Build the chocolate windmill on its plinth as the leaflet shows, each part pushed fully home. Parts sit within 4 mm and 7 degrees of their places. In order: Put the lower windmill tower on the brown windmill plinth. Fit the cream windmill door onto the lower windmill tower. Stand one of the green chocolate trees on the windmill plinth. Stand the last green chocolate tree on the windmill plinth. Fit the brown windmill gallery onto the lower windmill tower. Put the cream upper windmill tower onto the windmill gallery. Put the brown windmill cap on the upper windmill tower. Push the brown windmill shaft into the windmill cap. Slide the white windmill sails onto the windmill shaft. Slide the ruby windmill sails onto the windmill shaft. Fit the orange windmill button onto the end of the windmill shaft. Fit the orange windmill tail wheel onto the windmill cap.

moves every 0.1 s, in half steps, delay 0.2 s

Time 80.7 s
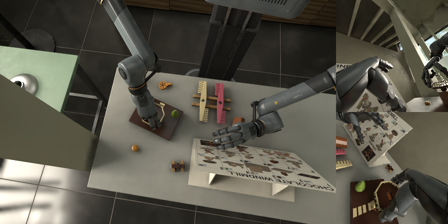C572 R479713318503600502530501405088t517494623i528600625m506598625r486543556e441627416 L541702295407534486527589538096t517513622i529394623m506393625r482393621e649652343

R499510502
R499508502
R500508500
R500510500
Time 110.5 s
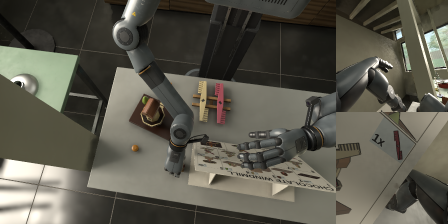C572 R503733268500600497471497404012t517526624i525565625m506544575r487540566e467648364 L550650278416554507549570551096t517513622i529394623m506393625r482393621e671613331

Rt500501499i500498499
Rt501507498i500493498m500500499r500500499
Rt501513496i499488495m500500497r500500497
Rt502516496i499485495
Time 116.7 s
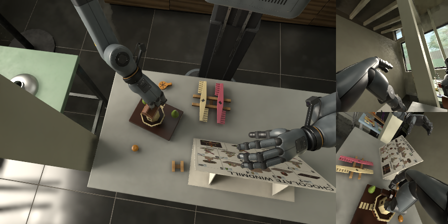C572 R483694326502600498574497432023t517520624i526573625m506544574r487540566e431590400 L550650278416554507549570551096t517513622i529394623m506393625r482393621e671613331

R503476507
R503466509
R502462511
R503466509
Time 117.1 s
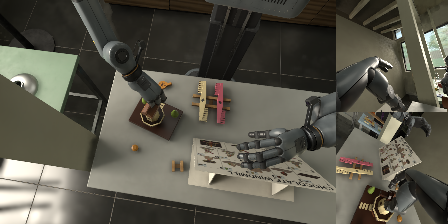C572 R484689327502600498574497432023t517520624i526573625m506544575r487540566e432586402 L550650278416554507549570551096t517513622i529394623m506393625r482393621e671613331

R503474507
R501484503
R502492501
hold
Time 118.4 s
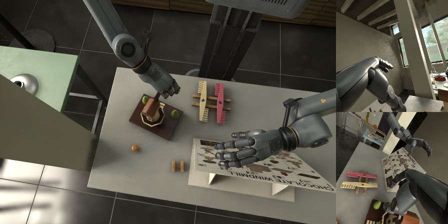C572 R503690336521598499578483440027t517517624i526576625m506544575r487540566e431592403 L531664281424565509561564547096t517513622i529394623m506393625r482393621e659627324

R582550514498484499500 L412572515482520466500
R576560506498484513500 L422566512479524467500
R574570502499486523500 L432556507480524469500
R564574498498488525500 L454540503485518475500
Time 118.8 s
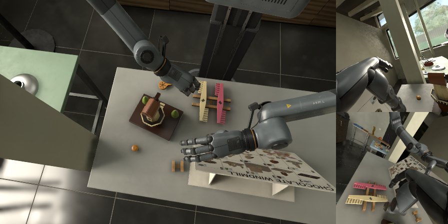C572 R521701340522598500585481450027t517517624i526576625m506544575r487540566e432607392 L512680285442581510579553530096t517513622i529394623m506393625r482393621e641630311

R553572500498488525500 L474526502491510484500
R539562502499492519500 L491512503496504492500
R528548502498494513500 L498502503
R513532502
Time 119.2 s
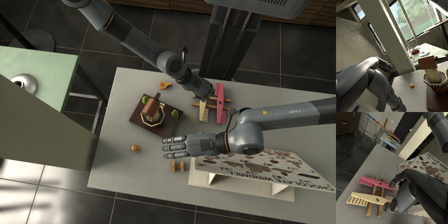C572 R531715339506600500590494457027t517517624i526576625m506544575r487540566e440615368 L506687285454588509588544519096t517513622i529394623m506393625r482393621e630625303

R503520499
R498510499
hold
hold
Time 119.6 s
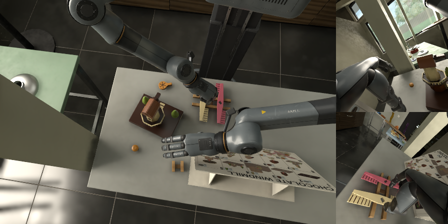C572 R534722339502600500591498459027t517517624i526576625m506544575r487540566e442619365 L506687285455589509588543519096t517513622i529394623m506393625r482393621e630625303

hold
hold
hold
R500518500
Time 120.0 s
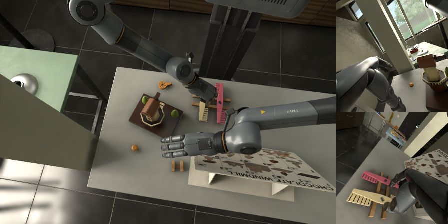C572 R534722339502600500591498459027t517517624i526576625m506544575r487540566e442619365 L506687285455589509588543519096t517513622i529394623m506393625r482393621e630625303

R500536500
R503544499
R503544499
R500532500
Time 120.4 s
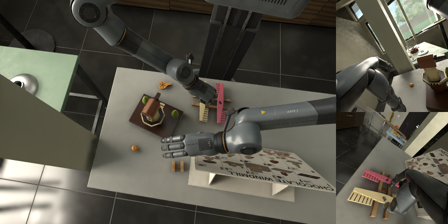C572 R534727339502600500591498459027t517517624i526576625m506544575r487540566e444624367 L506687285455589509588543519096t517513622i529394623m506393625r482393621e630625303

R499520502
R500510500
hold
hold
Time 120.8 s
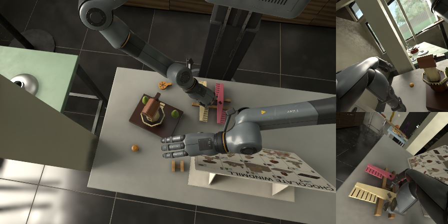C572 R534733339502600500591498459027t517517624i526576625m506544575r487540566e446629369 L506687285455589509588543519096t517513622i529394623m506393625r482393621e630625303

hold
Rt500507500i499494500
Rt500512500i499489500
Rt500512500i499488500
Rt500511500i499487500
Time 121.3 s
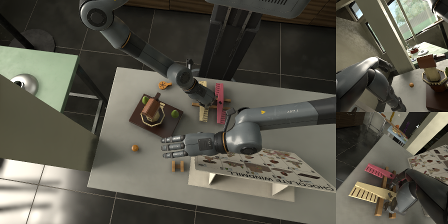C572 R534733339502600500591498459019t517523624i526571625m506544575r487540566e446629369 L506687285455589509588543519096t517513622i529394623m506393625r482393621e630625303

Rt500500499i500498499
Rt501507498i499491497m500500498r500500499
Rt502515495i499485494m500500497r500500497
Rt503520494i499481493m500500497
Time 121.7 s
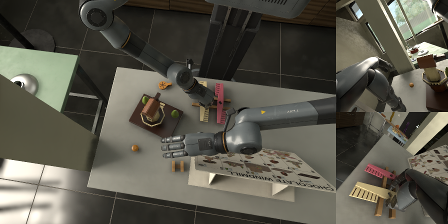C572 R534733339502600500591498458011t516527624i525565625m506544574r487540566e446629369 L506687285455589509588543519096t517513622i529394623m506393625r482393621e630625303

Rm500500497r500500497
Rt504520494i498480493m500500497r500500497
Rm500500497
Rm500500497r500500497
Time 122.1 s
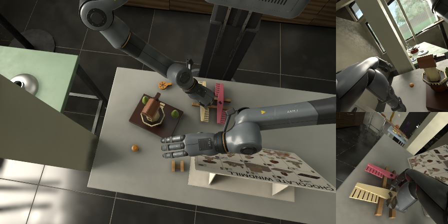C572 R534733339502600500591498458009t515528623i525564625m506544570r487540562e446629369 L506687285455589509588543519096t517513622i529394623m506393625r482393621e630625303

hold
R497490501499502502500m500500497r500501497
R497474501497504501500
R489460505489508498500t505521494m500500497r500501498
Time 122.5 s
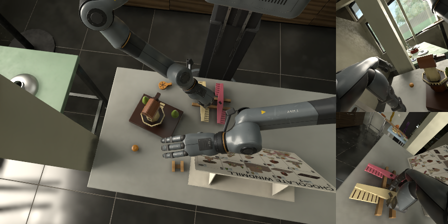C572 R534733339502600499591498458009t515528623i525563625m506544567r487541559e445628369 L506687285455589509588543519096t517513622i529394623m506393625r482393621e630625303

R481450511481518497500
R470452516472528495500e471508635
R462458520463532494500t506520494m500501499r500501499e486512657
R458464522459536496500e503508656
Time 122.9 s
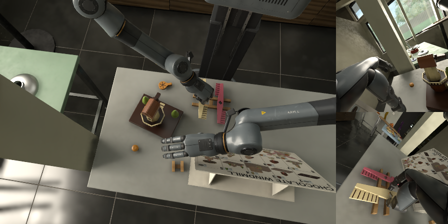C572 R529722341504598482583487445009t515529623i525564625m506544564r487542557e439627386 L506687285455589509588543519096t517513622i529394623m506393625r482393621e630625303

R454470525459538496500e513500634
R454470525456540494500
R453468524451544494500
R451464522446546495500
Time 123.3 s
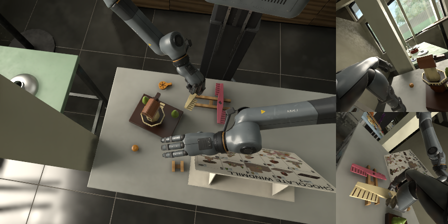C572 R518714345497588452563464431010t516528623i525564625m506545563r486543556e440627414 L506687285455589509588543519096t517513622i529394623m506393625r482393621e630625303

R446464519440546496500
R443464512433542498500
R442466504432536505500
R441468491428532509500
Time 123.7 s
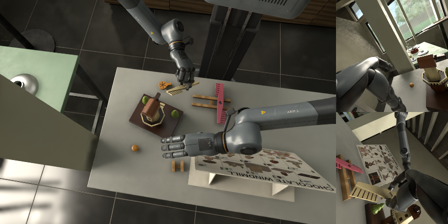C572 R506705347479559422540432439010t516528623i525564625m506545563r486543556e445630423 L506687285455589509588543519096t517513622i529394623m506393625r482393621e630625303

R441470480431528513500
R446476473439522515500
R454482469451516512500
R462486470464512510500
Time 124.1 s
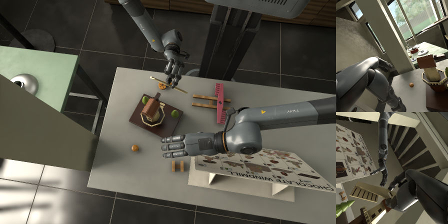C572 R493697342461514409539413470010t516528623i525564625m506545563r486543556e453642422 L506687285455589509588543519096t517513622i529394623m506393625r482393621e630625303

R475492473479508505500
R485496480491504503500
R492498487
hold
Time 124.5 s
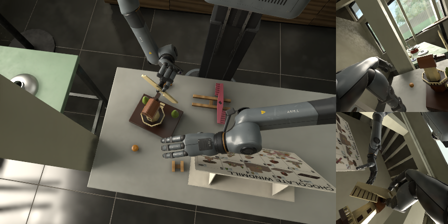C572 R488695337456500410541411480010t516528623i525564625m506545563r486543556e456647418 L506687285455589509588543519096t517513622i529394623m506393625r482393621e630625303

hold
R500500500
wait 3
R501502498498498503500
R501502496497498505500
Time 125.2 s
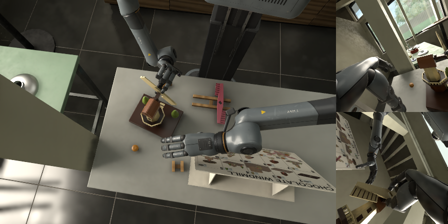C572 R488695336456500410541411480010t516528623i525564625m506545563r486543556e456647418 L506687285455589509588543519096t517513622i529394623m506393625r482393621e630625303

R501502496496498507500
R501502496497498505500
R499500494
R497500493
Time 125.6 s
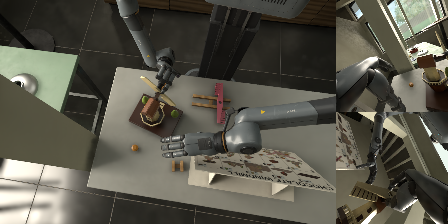C572 R488695335458496409545412483010t516528623i525564625m506545563r486543556e456648416 L506687285455589509588543519096t517513622i529394623m506393625r482393621e630625303

R496500492
R496500492
R496500492
R494500491
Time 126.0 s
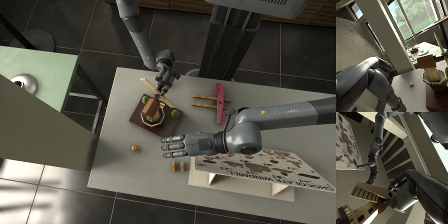C572 R487695334458496409545412483010t516528623i525564625m506545563r486543556e456648415 L506687285455589509588543519096t517513622i529394623m506393625r482393621e630625303

R495500489
R497500491
R496500492
R496500492
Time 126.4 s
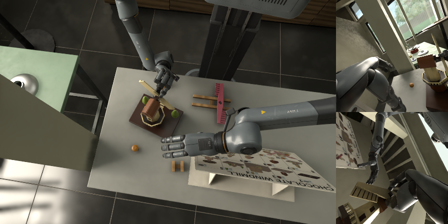C572 R486695332458496409545412483010t516528623i525564625m506545563r486543556e456648414 L506687285455589509588543519096t517513622i529394623m506393625r482393621e630625303

R496498492
R496498492
R494500491
R496500492
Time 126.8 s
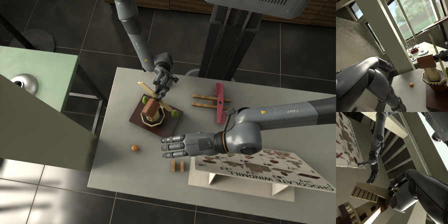C572 R485695330458496409545412483010t516528623i525564625m506545563r486543556e455648414 L506687285455589509588543519096t517513622i529394623m506393625r482393621e630625303

hold
R502500501
hold
R500500500
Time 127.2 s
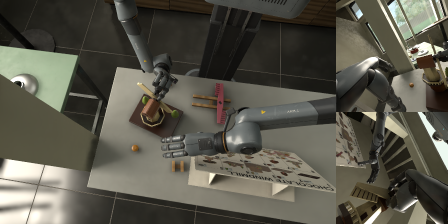C572 R484695329458496409545412483010t516528623i525564625m506545563r486543556e455648413 L506687285455589509588543519096t517513622i529394623m506393625r482393621e630625303

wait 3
Rt504513496i499486495
R500500500499500502500t501503499i500497499
Rt500499500i500501500
Rt500499500i500501500
Rt500499500i500502500
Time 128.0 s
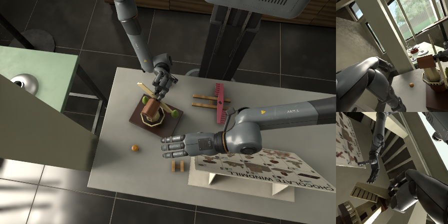C572 R485695329458495409545412483012t516527623i525565625m506545563r486543556e456648413 L506687285455589509588543519096t517513622i529394623m506393625r482393621e630625303

Rt500498500i500502500
Rt501493500i501507500m500499503r500499502
Rt501490500i501508500m500500506r500498506
Rt501494500m500500506r500497507
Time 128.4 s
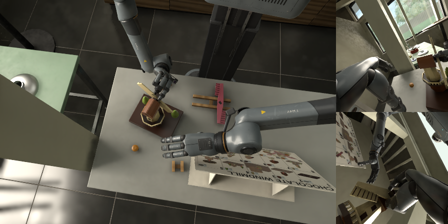C572 R485695329458495409545412484015t516525623i525567625m506545563r486543556e456648413 L506687285455589509588543519096t517513622i529394623m506393625r482393621e630625303

Rt500498500m500500506r500499506
Rm500499505r500500504
Rm500499504r500500503
R502500504m500500503r500500502
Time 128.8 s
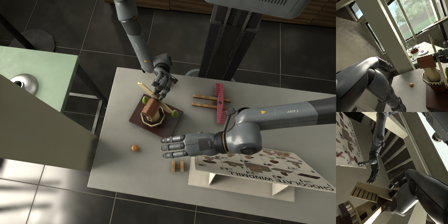C572 R485695329458495409545412484025t517518623i526575625m506544572r487540564e456648413 L506687285455589509588543519096t517513622i529394623m506393625r482393621e630625303

R505500513
R512500525
R516500533
R518500534
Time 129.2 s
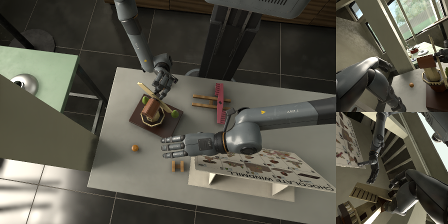C572 R486695332458495409545412483025t517518623i526575625m506544575r487540566e456648414 L506687285455589509588543519096t517513622i529394623m506393625r482393621e630625303

R516500530
R510500524
R505500513
R504500505
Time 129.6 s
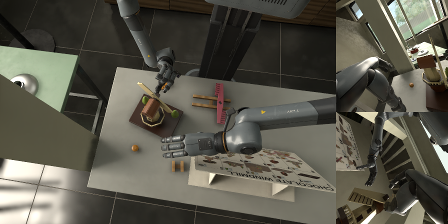C572 R489695339458495409545412483025t517518623i526575625m506544575r487540566e456647417 L506687285455589509588543519096t517513622i529394623m506393625r482393621e630625303

R502500501
hold
hold
R514504500517490500500t500498500i500501500
R531506497535478502500
